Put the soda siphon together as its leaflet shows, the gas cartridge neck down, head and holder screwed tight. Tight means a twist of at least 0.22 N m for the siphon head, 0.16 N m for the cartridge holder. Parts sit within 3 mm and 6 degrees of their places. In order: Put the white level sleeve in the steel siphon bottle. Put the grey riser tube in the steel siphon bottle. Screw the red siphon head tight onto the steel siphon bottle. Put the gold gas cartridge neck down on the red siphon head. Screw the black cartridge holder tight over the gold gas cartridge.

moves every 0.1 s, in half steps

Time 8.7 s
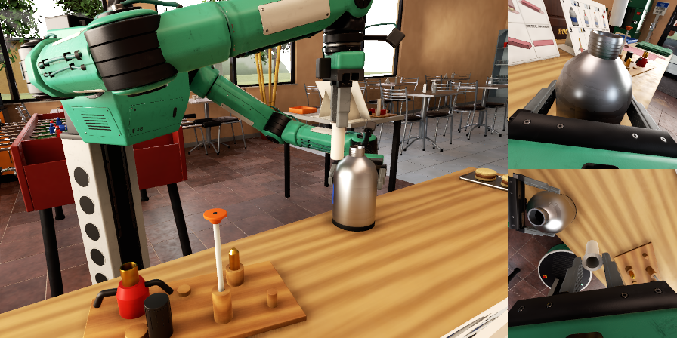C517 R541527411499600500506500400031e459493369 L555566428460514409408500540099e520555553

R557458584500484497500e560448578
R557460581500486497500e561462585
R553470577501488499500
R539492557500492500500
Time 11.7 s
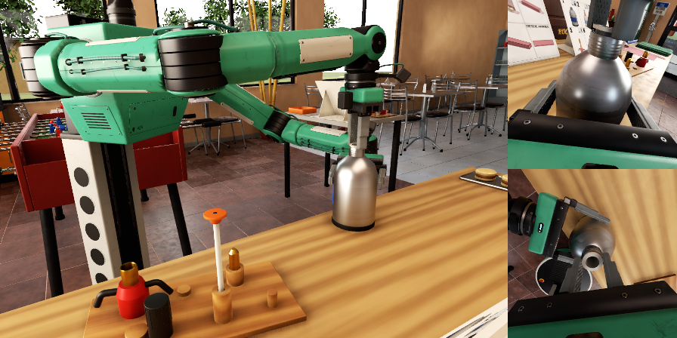C517 R556546433500600500519500402037e474497389 L555566428460514409408500540099e520554553

hold
hold
hold
hold
R497472500500502500500
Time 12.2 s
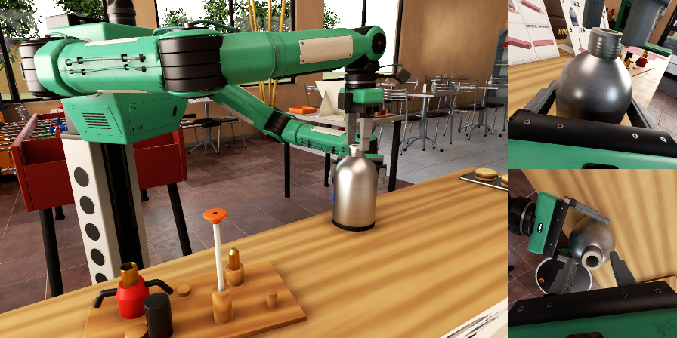C517 R556546433500600500519500402054e473497389 L555566428460514409408500540099e520554553

R493444496
R480422480500506500500
R462422461500510500500
R444436440500512500500
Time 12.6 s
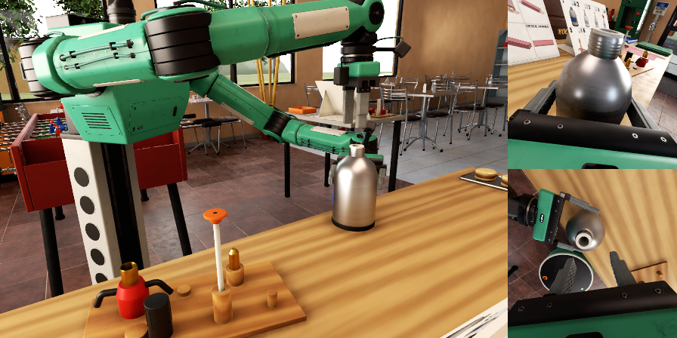C517 R551531428500600499514499401054e471491384 L555566428460514409408500540099e520554553

R433456426500512500500
R426476419501514501500
R424486417501514501500
R423492419500514500500
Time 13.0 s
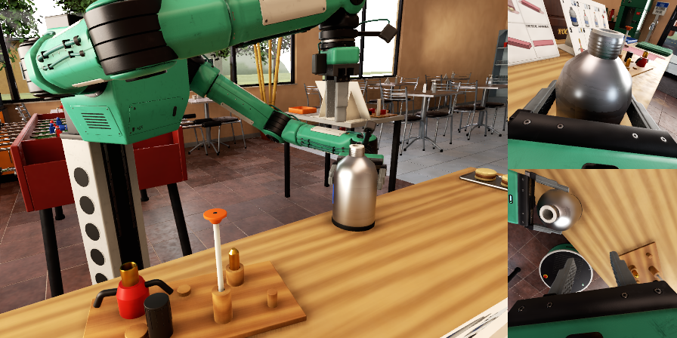C517 R536526411501600500505500400054e457489368 L555566428460514409408500540099e520554553

R424494417500516500500
R426496419500516503500
R424496417500516503500
R423496419500516500500
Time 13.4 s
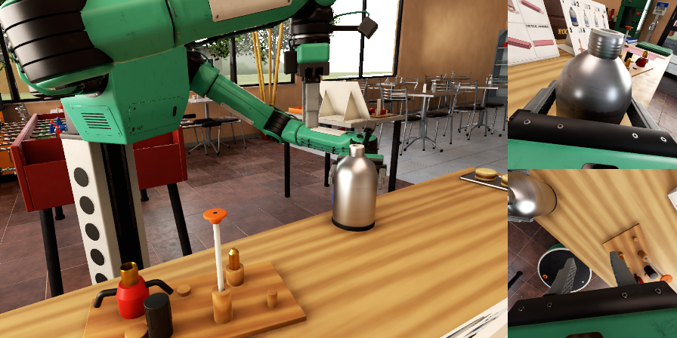C517 R521525394501600500493500400054e441490355 L555566428460514409409500540099e520554553

R422496417500518500500
R423496419500518503500
R426494419500516503500
R427494420500514500500
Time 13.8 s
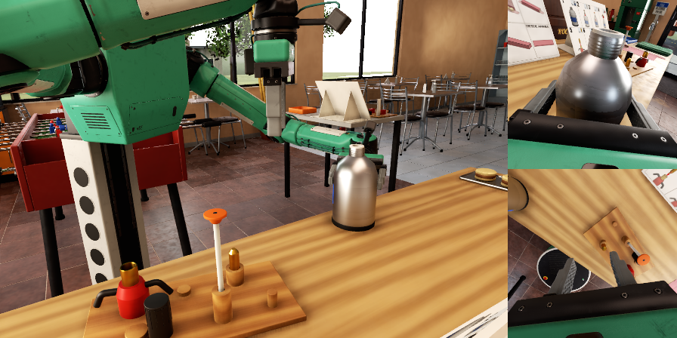C517 R505525377500600500481500402054e422492345 L555566428460514409409500540099e520554553

R424496420500514500500
R424500420500514500500
R427508420499514501500
R434526430499512501500
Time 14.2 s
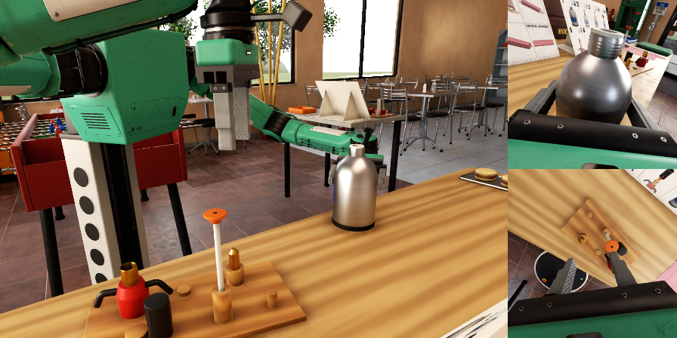C517 R490526360501600500471500404054e403494340 L555566428460514409409500540099e520554553

R445544442500510500500e432512491
R464550463500506500500
R483542486
R496526499
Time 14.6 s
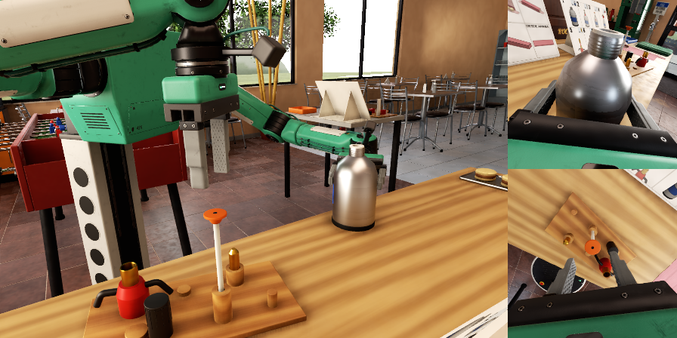C517 R484536353500600500468500405054e392496339 L555566428460514409408500540099e520554553

hold
hold
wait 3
R500496506
hold
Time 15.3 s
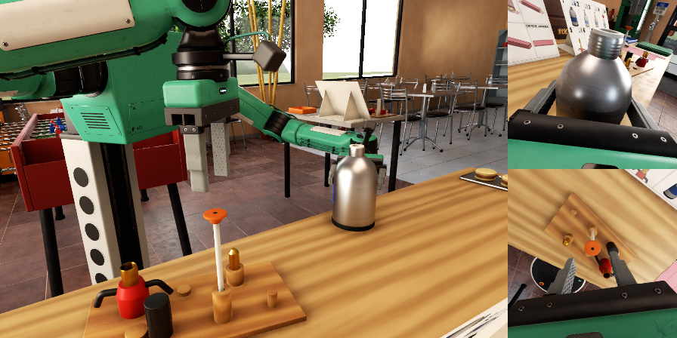C517 R484536353500600500468500405054e392497339 L555566428460514409408500540099e520554553

hold
R500498503
hold
R500500503
R499514501
R499532499
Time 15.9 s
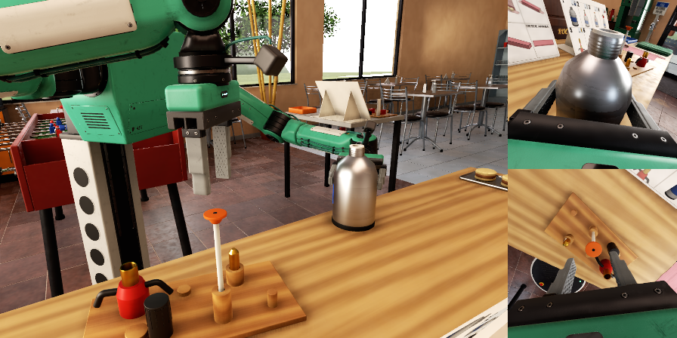C517 R484538353500600500468500405054e392497339 L555566428460514409408500540099e520554553

R499544499500500503500
R500546500
R500538503
R499528501
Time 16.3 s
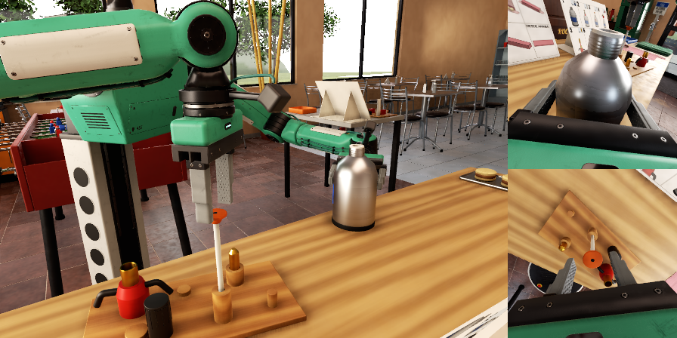C517 R484548353499600500468500405054e392500339 L555566428460514409408500540099e520554553

R499516501
hold
hold
hold
R497496503500500500473
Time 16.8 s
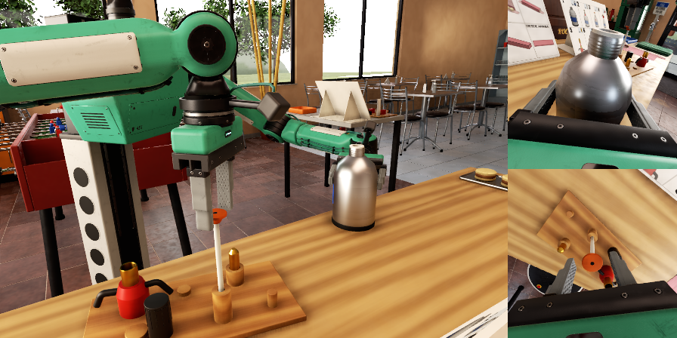C517 R484549353499600500468500405054e392500339 L555566428460514409408500540099e520554553

hold
hold
hold
hold
hold
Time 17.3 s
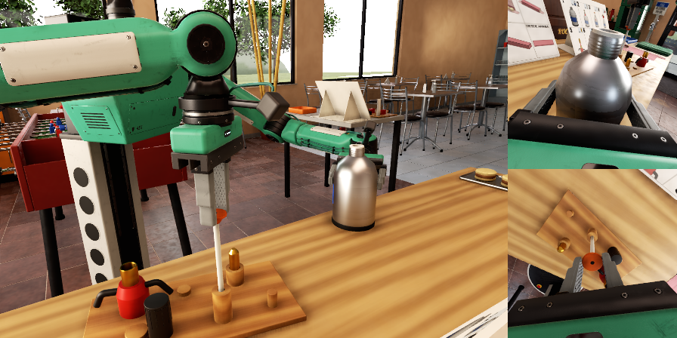C517 R484549353499600500468500405031e392500339 L555566428460514409408500540099e520554553

R500470503
R500442503
R500412503
R501398507e521466504
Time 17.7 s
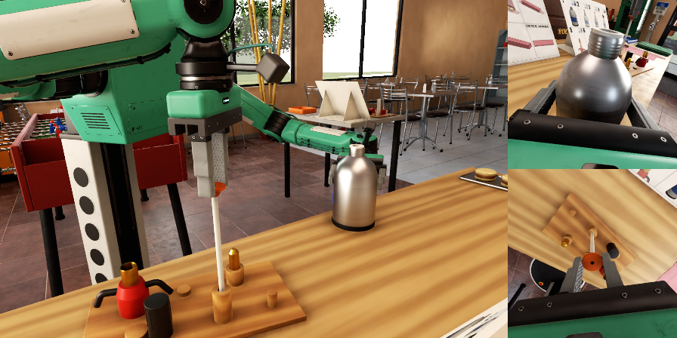C517 R484536353499600500468500405031e392498339 L555566428460514409408500540099e520554553

R514394520500496500500
R531402537500492500500
R549420556500490500500
R557436570500488500500e582462518
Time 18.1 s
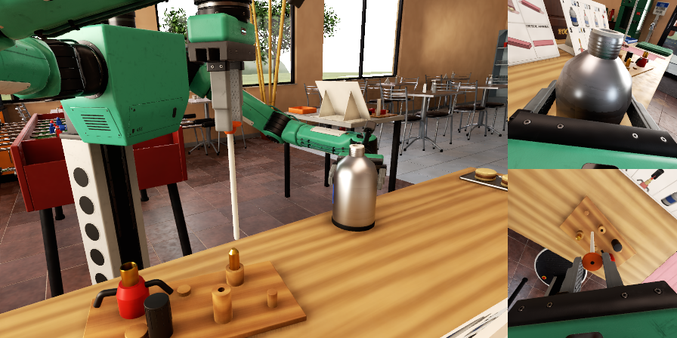C517 R492518361499600500473500404031e402491340 L555566428460514409408500540099e520554553

R564452577500488500500e585454523
R567462580500486500500e587456529
R570470583500486500500e585454535
R570472583500486497500e583458539
